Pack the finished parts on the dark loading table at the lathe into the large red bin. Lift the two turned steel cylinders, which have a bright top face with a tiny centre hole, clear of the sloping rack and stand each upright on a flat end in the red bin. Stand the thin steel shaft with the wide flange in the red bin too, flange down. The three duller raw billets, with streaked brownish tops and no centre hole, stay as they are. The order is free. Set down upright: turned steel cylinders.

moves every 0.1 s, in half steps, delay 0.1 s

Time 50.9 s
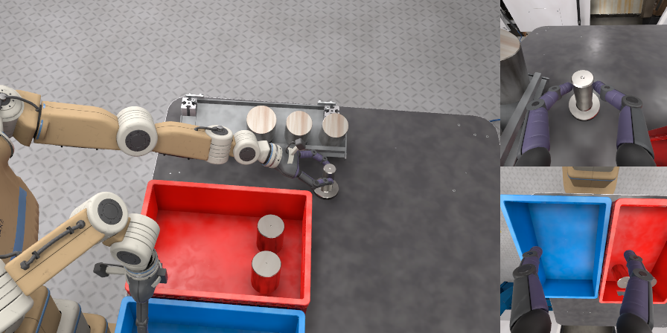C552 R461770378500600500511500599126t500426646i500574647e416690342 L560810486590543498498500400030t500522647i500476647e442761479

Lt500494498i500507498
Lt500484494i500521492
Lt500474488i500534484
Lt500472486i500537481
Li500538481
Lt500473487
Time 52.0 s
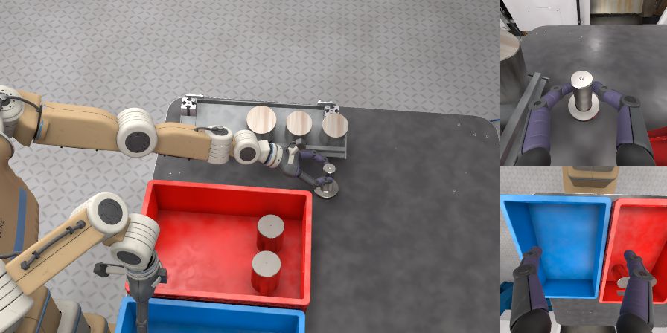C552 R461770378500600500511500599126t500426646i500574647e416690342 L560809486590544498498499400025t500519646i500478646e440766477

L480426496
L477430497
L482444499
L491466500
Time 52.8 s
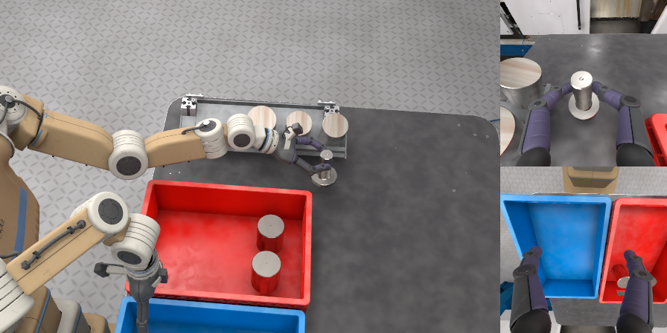C552 R461770378500600500511500599126t500426646i500574647e416690342 L556796486590544498498500400025t500519646i500478646e436774473

L492454498
L491432495
L490418493
L489406492
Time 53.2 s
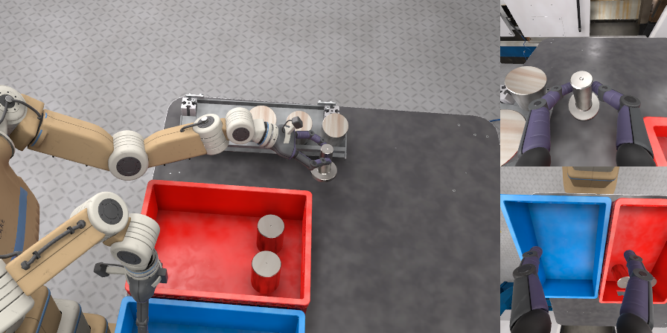C552 R461769378500600500511500599126t500426646i500574647e416690342 L556786485590544498498500400025t500519646i500478646e437773472

L482402488500502500500
L464406474500504500500
L445426459501506503500
L430456444501508503500
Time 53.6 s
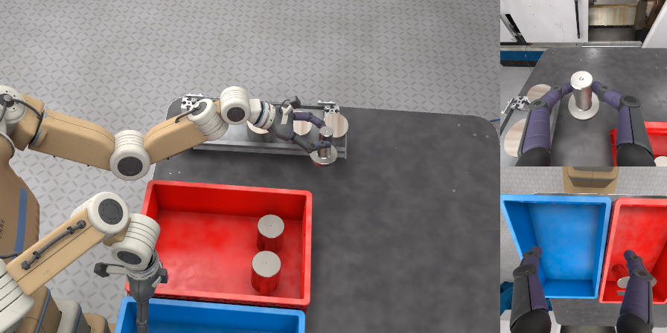C552 R461770378500600500511500599126t500426646i500574647e416690342 L550767481590544496496500400025t500519646i500478646e438772468

L419482436501510503500
L413498433501510503500
L413502433501510503500
L414506431501510503500
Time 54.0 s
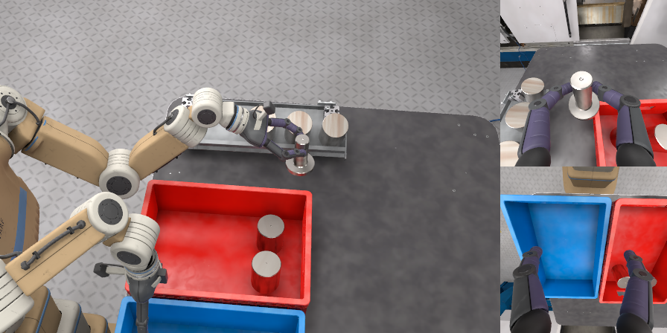C552 R461770378500600500511500599126t500426646i500574647e416690342 L533765468589546491490500401025t500519646i500478646e429783459

L416506432501510503500
L413506433500512504500
L413506433500512504500
L414508431501510503500
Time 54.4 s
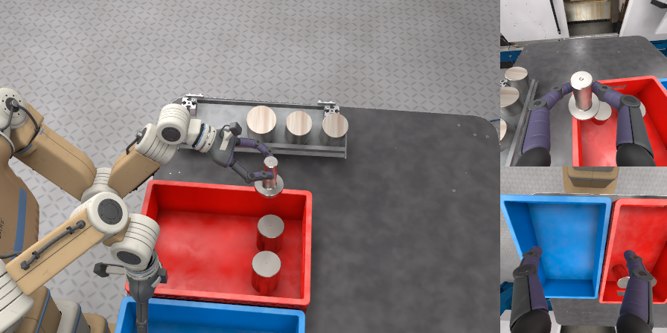C552 R461770378500600500511500599126t500426646i500574647e416690342 L515767453587547484482500402025t500519645i500478646e419791454

L418510433501510503500e455530492
L423526441500510504500e447530490
L434544446500510504500e438536505
L453566461501508503500e434538521
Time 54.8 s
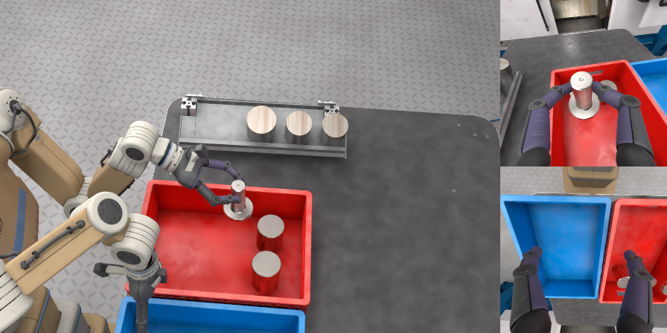C552 R461770378500600500511500599126t500426646i500574647e416690342 L498772440585549479476500403024t500519645i500478646e407799456

L473578479
L486586488t500475488i500538480
L494586494499502502500
L496578495
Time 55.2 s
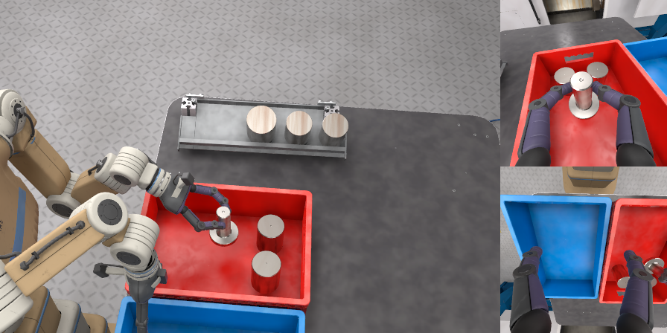C552 R461770378500600500511500599126t500426646i500574647e416690342 L493789436584550477473500404024t500519645i500478646e395805469

L494568494500502500500e464510529
L495552497e473506513
L495534497e483504507
L496522498
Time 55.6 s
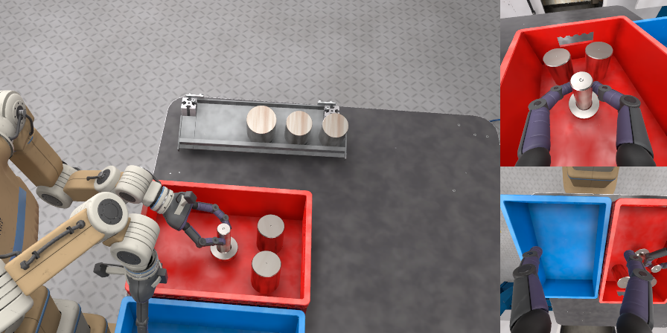C552 R461769378500600500511500599126t500426646i500574647e416690342 L493804436583550476472500404024t500519646i500478646e389806474

L496516498
hold
L496498500
hold
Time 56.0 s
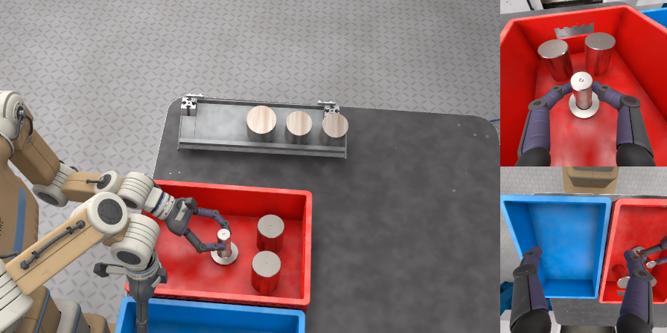C552 R461770378500600500511500599126t500426646i500574647e416690342 L493808436583550476472500404024t500519646i500478646e388807475

hold
hold
hold
L497492496
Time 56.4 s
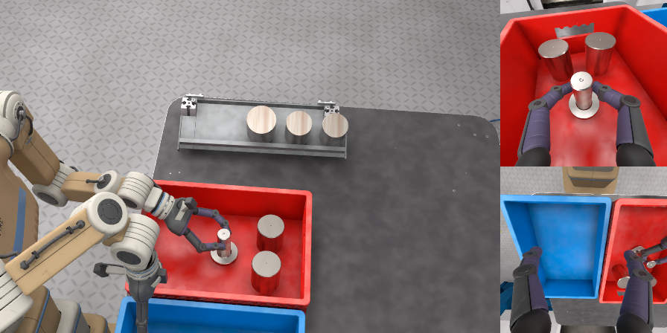C552 R461770378500600500511500599126t500426646i500574647e416690342 L493808436583550476472500404024t500519646i500478646e388807475

hold
hold
hold
L498496499t500487495i500521492
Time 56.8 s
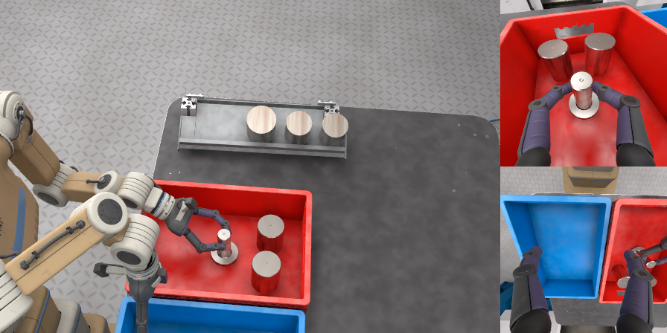C552 R461770378500600500511500599126t500426646i500574647e416690342 L493808435583550476472500404024t500519646i500478646e388807475

L498494499t500501500i500501500
Lt500502500i500498500
L495486497t500504500i500496500
L495476497t500511500i500490500
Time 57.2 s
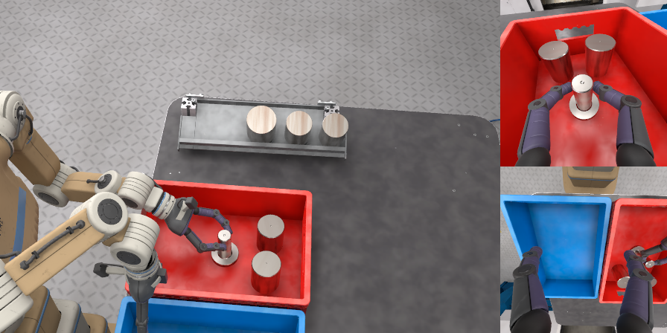C552 R461769378500600500511500599126t500426646i500574647e416690342 L494807436583550476472500404029t500522646i500476647e388807474

L494458499t500519500i500482500
L486434501t500515500i500486500
L475414505500500500500t500508500i500493500
L463410510e507492390
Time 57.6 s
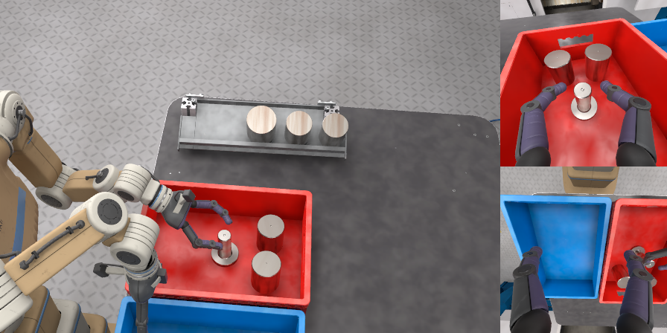C552 R461770378500600500511500599126t500426646i500574647e416690342 L491795436583550476472500404061t500538646i500461647e391806467

L458416511i500501500e512486406
L463434510e522486459
L474452506e527492496
L486476504e520496509
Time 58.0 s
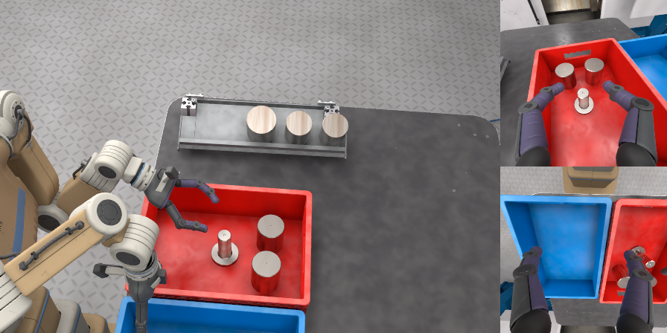C552 R461770378500600500511500599126t500426646i500574647e416690342 L484779438584549475472500404061t500539646i500461647e394804455

hold
hold
L496496498
hold
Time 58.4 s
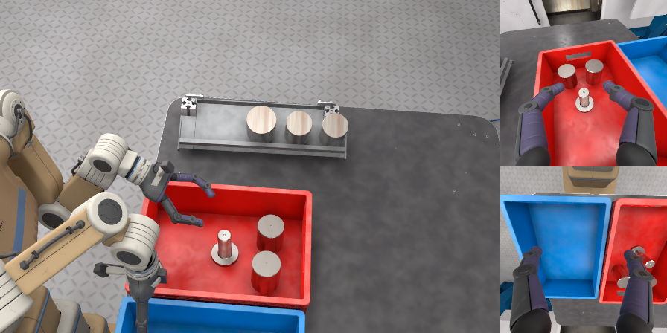C552 R461770378500600500511500599126t500426646i500574647e416690342 L483778438583550476472500404061t500539646i500461647e395804455

hold
hold
R496498498
hold
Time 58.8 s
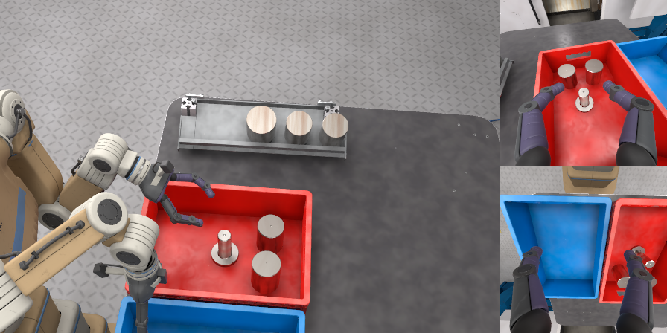C552 R461770378500600500511500599126t500426646i500574647e416690342 L483778438583550476472500404061t500539646i500461647e395804455

hold
hold
hold
hold
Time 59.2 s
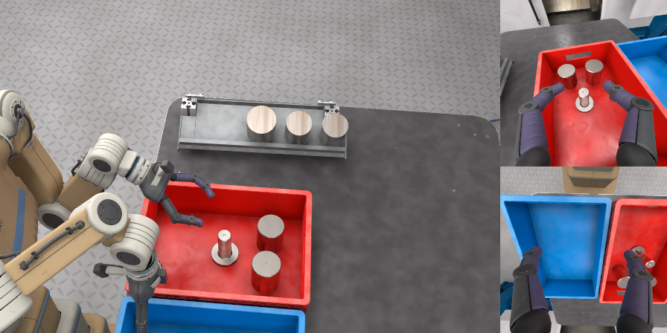C552 R461770378500600500511500599126t500426646i500574647e416690342 L483778438583550476472500404061t500539646i500461647e395804455

done
